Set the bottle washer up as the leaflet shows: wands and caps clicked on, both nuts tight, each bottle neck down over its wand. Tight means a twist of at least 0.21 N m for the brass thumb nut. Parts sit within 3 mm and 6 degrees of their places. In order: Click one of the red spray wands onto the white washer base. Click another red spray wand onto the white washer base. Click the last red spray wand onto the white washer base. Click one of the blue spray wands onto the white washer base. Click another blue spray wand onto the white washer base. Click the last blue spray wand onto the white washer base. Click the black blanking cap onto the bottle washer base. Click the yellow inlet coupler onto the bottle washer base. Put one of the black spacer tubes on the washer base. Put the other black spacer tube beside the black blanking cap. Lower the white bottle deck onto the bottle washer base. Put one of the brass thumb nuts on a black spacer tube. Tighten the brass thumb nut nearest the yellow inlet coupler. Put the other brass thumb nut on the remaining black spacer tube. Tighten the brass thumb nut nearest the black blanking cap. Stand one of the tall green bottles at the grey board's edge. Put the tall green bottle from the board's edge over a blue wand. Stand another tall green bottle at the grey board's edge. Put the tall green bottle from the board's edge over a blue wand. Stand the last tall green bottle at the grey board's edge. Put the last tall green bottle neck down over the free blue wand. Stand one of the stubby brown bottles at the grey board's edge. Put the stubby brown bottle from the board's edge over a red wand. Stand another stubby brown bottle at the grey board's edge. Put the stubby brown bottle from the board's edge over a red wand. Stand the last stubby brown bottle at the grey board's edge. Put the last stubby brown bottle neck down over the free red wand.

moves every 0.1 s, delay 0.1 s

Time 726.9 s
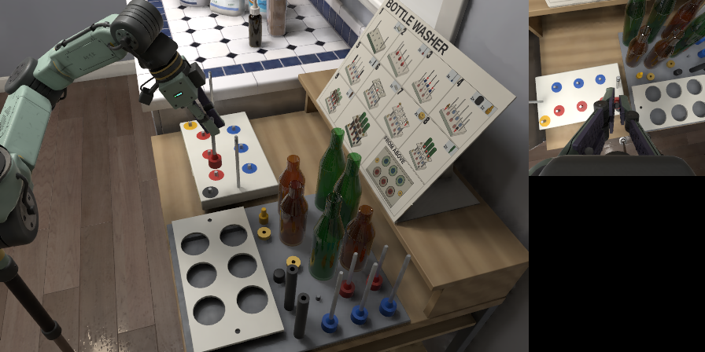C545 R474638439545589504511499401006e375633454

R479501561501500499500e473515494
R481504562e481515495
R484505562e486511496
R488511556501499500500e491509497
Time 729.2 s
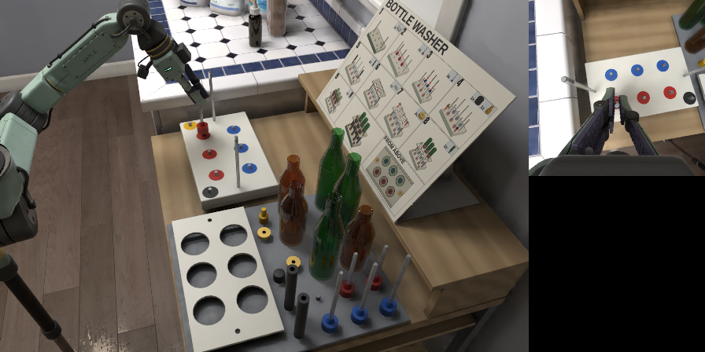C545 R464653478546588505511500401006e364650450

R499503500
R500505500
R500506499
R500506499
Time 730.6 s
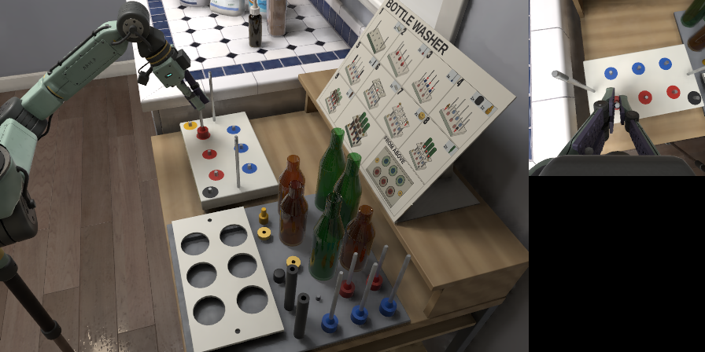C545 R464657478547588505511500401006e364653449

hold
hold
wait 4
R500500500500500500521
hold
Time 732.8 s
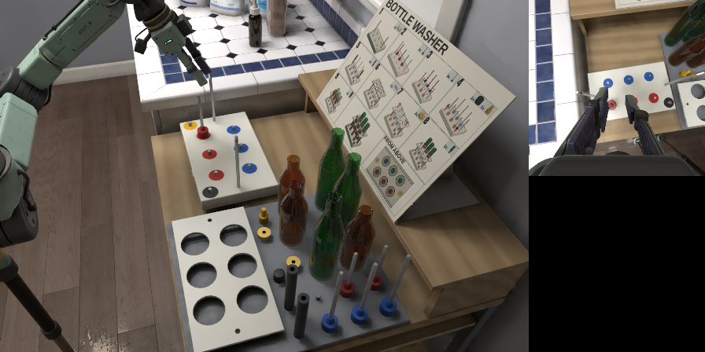C545 R471626468546589507516500401028e372626453

R533477454499494502500e530469501
R535487451499494502500e532473500
R536496450499494501500e534478499
R538502452499494501500e538480497
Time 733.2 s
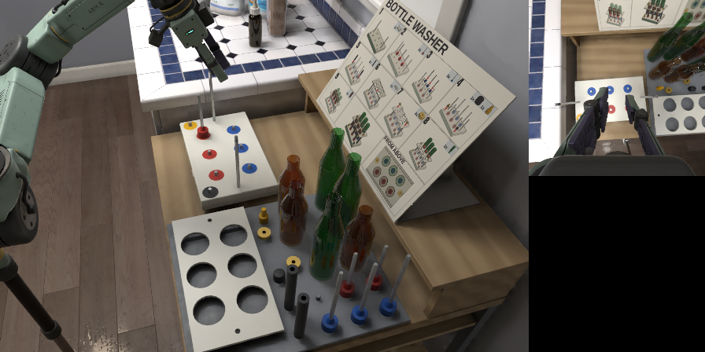C545 R485619450542590510524500403028e386613453

R541506450499494502500e543480495
R541510448499494502500e545481492
R539510447499494501500
R537508448500494501500e551490487
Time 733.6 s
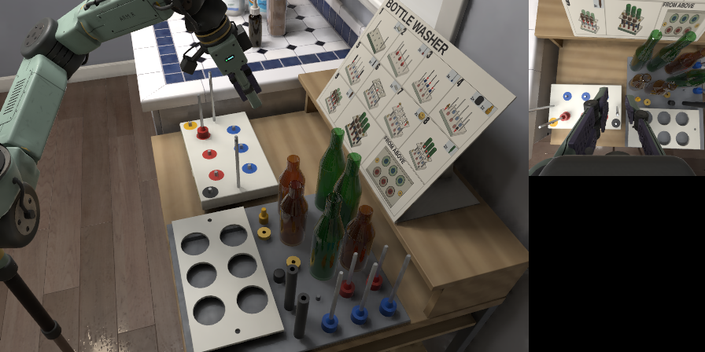C545 R503623427538592513533500406028e407604450

R537503448500494501500e553488482
R535499447499494501500e550484476
R535497448499494501500e548483471
R538498449499495501500e549485466
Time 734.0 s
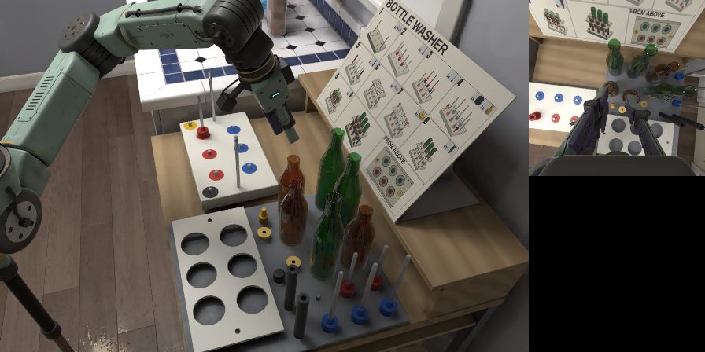C545 R519624404534593516542500409028e430598439

R540498447499494500500e550486461
R538497445500493500500e550493457
R535500446500494500500
R534507449500494500500
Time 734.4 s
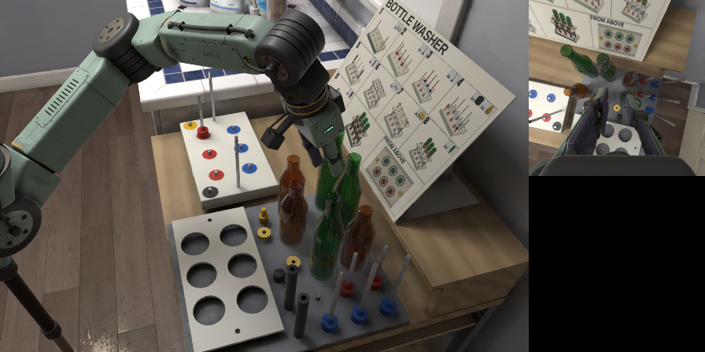C545 R538623378530593519552500415028e453594420

R534517459500494500500
R532531472500495500500
R531545484499496500500e522521481
R528554497e517525492
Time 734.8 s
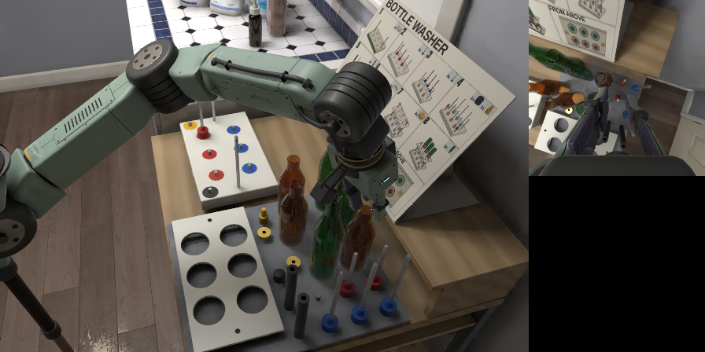C545 R551633364528594521559501419028e467600405

R522552504500499499500e511526500
R515544508e506522505
R510536509e503518507
R507530509e502516507
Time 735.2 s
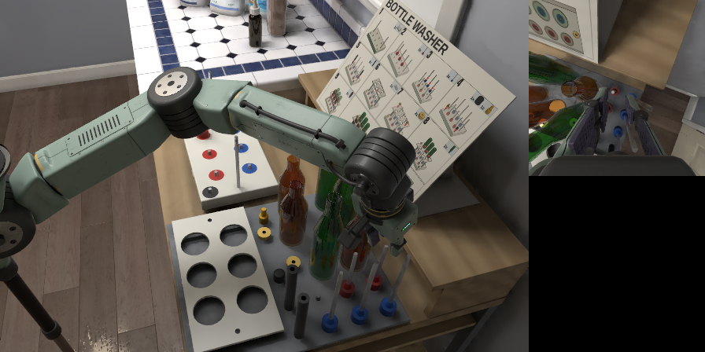C545 R560653366528594522560501420028e470609406

R506525507e501514506
R505522507e501510504
R504516505
R502507503
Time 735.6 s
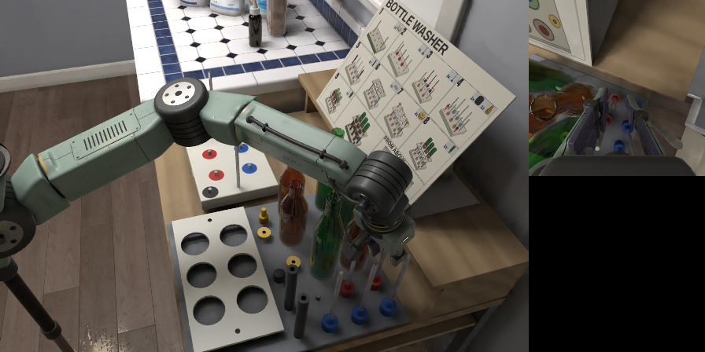C545 R562665369528594521560500420028e471614407

R500501501
hold
hold
R498499500500500500472
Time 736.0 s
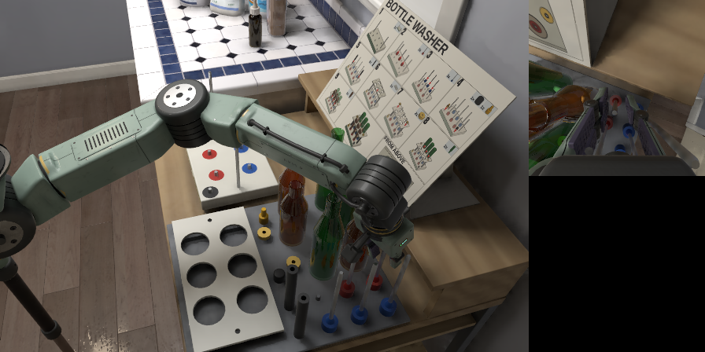C545 R562665369528594521560500420028e471614407

R496498500
R496498500
hold
R500500500
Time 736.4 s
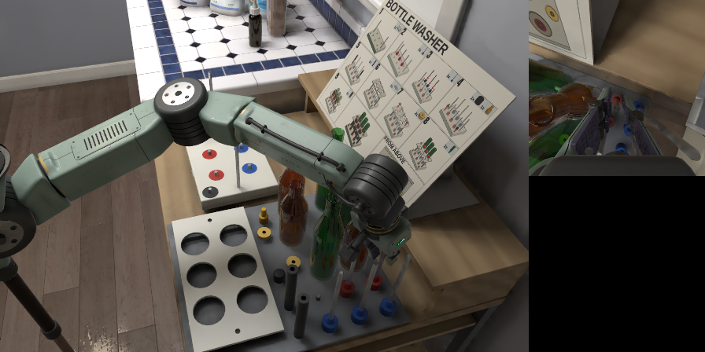C545 R561664369528594521560500420009e470614408

hold
hold
hold
hold
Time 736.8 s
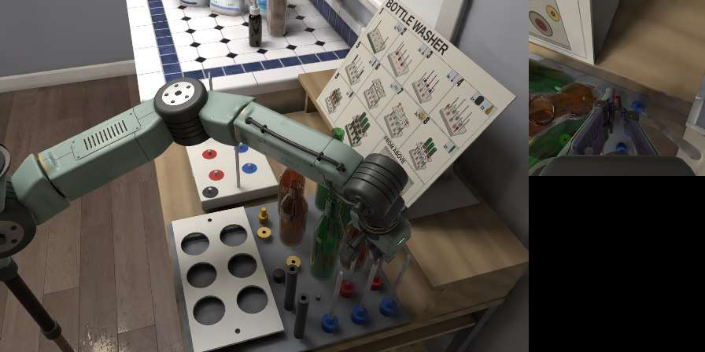C545 R561664369528594521560500420006e470614408

hold
hold
R501500500
hold
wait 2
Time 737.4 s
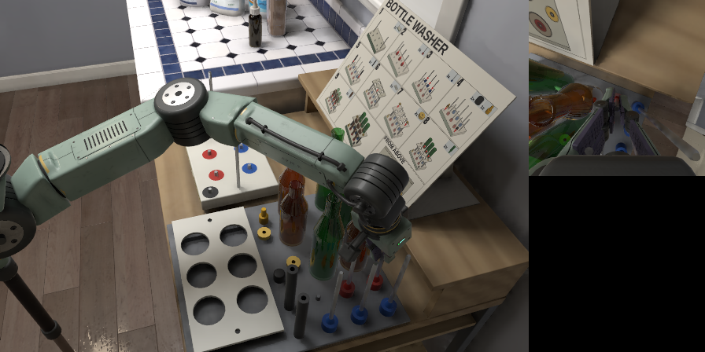C545 R561664369528594521560500420006e470614408

R500494500
R500487499
R500479500
R499471501
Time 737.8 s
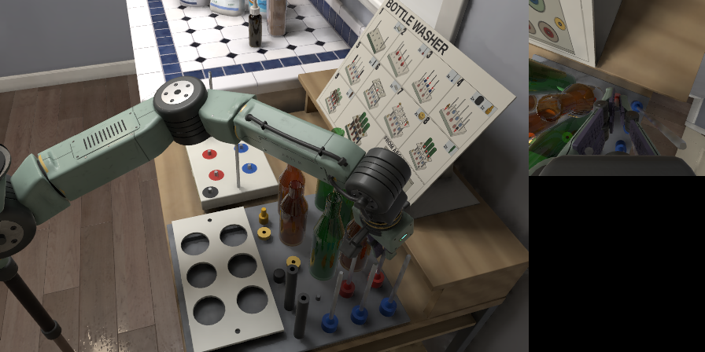C545 R561659369528594521560500420006e470612407

R498458502e496479494
R498447503499500500500e494474492
R497438504499500499500e493472491
R495436506498500498500e491473493
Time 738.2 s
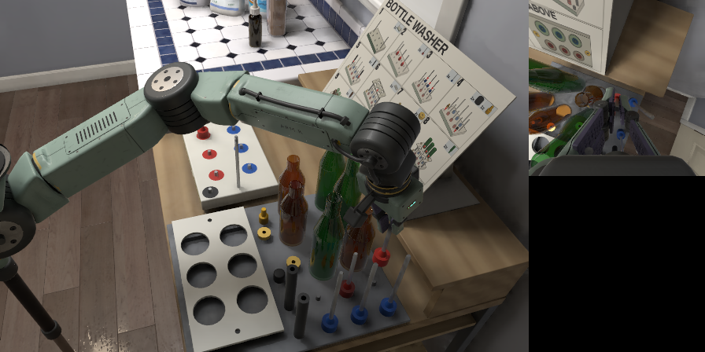C545 R560637370529594520560499420006e468602404

R490439511497501497500e487474501
R484445518496501497500e481478512
R477460529495500497500e475485527
R472478537496500497500e470493538
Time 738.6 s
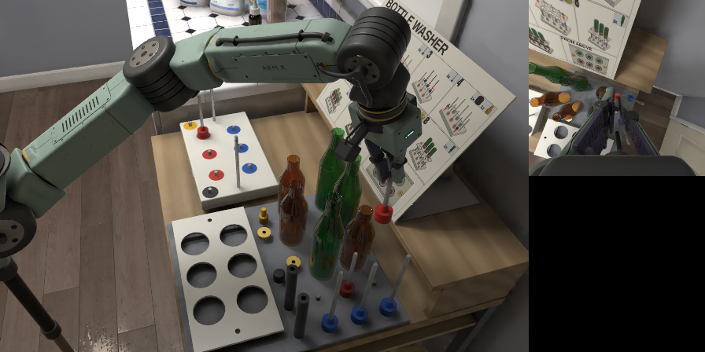C545 R551612380534593514559490420006e460592410

R466490545e464499544
R460495551500501501500e461501544
R459498553501501502500e459503540
R460501555502500503500e460504534
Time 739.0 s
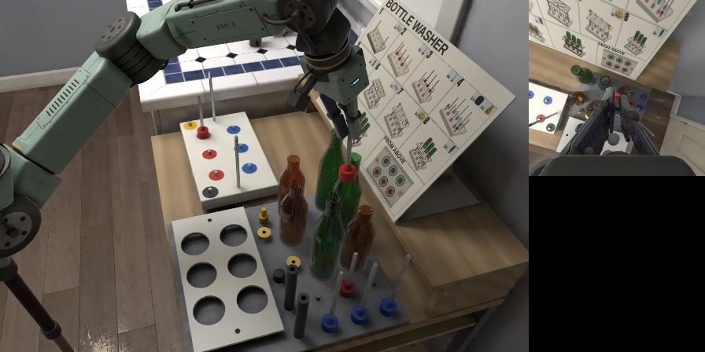C545 R534610402535593513558490419006e442592429

R461505553503500504500e462506529
R459508553503500504500e460509529
R459511547502500503500e459511527
R458516543501500503500e457514525
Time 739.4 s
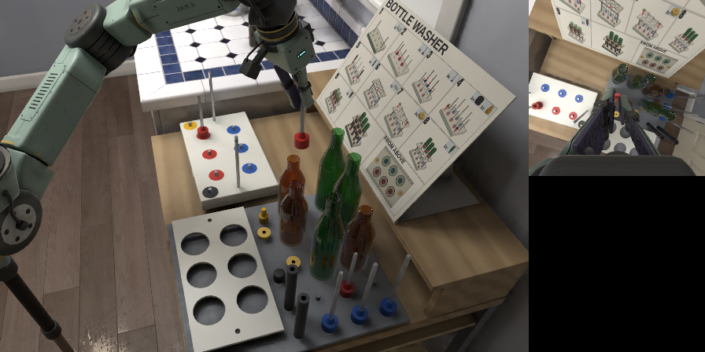C545 R518612422532593517558495419006e423596441

R456525537e454520524
R452533536e448527524
R452536536501499501500e447529520
R454535535e449528514
